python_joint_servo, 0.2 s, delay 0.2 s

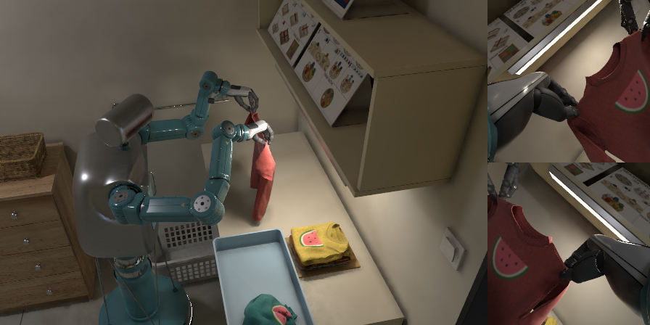R joints 108 30 -65 98 52 -71 48, 619 -64 425, 47 17 -86, 81 30 50, 0, tips 15 38 125, 20 50 125, 4 47 125. L joints 80 19 -14 102 37 -94 11, 620 182 425, 48 -17 -86, -81 30 -51, 0, tips 16 -36 126, 24 -48 125, 4 -50 126. Torso joints 258. Base. Camera 289 -1435 1378, 14 79 -60, 98 -19 -3
right.servo_j([1.883, 0.525, -1.133, 1.718, 0.906, -1.247, 0.838])
right.gripper.move(0.000)
right.move_thumb(0.015, 0.038, 0.125)
right.move_index(0.020, 0.050, 0.125)
right.move_middle(0.004, 0.047, 0.125)
left.servo_j([1.391, 0.333, -0.241, 1.775, 0.652, -1.646, 0.196])
left.gripper.move(0.000)
left.move_thumb(0.016, -0.036, 0.126)
left.move_index(0.024, -0.048, 0.125)
left.move_middle(0.004, -0.050, 0.126)
torso.move(0.258)
base.move(0.000, 0.000, 0.000)

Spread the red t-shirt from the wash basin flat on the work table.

right.servo_j([1.763, 0.556, -1.132, 1.759, 0.608, -1.045, 0.940])
right.move_thumb(0.017, 0.059, 0.117)
right.move_index(0.019, 0.036, 0.120)
right.move_middle(0.005, 0.041, 0.122)
left.servo_j([1.255, 0.322, -0.197, 1.796, 0.583, -1.346, 0.135])
left.move_thumb(0.017, -0.058, 0.118)
left.move_index(0.020, -0.037, 0.121)
left.move_middle(0.005, -0.043, 0.122)
torso.move(0.261)
